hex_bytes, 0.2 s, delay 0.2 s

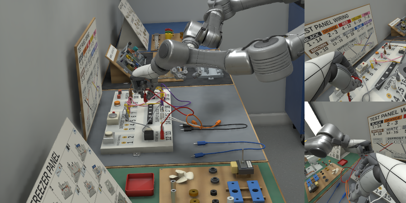R 103 537 1690, 29 64 -71, -92 0 -39, 12, tips 16 31 122, 18 71 124, 7 47 80, -11 44 71. L -54 580 1655, -4 96 28, 90 15 -41, 0, tips 17 -40 134, 17 -61 136, 7 -49 68, -11 -47 60. Base. Camera 734, -2 34 94, 100 5 0

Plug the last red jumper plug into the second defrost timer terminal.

7B277F7A78027B47F7E0680080080080080080080080080080080080082668A94E73B6F687AFFF800800800800800800800800800800800800800800800
